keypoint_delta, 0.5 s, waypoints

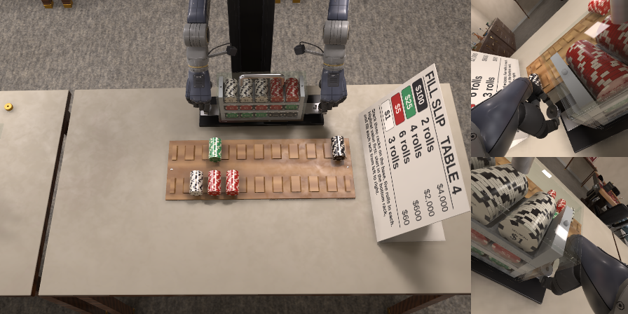R -131 1263 786, 0 100 0, 0 0 -100, 13, tips 15 26 124, 15 65 125, 7 45 63, -10 43 56, -22 42 51. L 237 1243 769, 0 100 0, 1 0 100, 13, tips 15 -27 124, 16 -66 125, 6 -45 63, -11 -43 56, -22 -41 51. Base. Camera 1303, -3 90 43, 100 3 0

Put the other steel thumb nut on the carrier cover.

R500500500501500506500500493t498495500i502505500m500500502r500499503l500499502 L500500500500500487500500514t502487497i502513496m500500500r500500500l501501500 B500500500
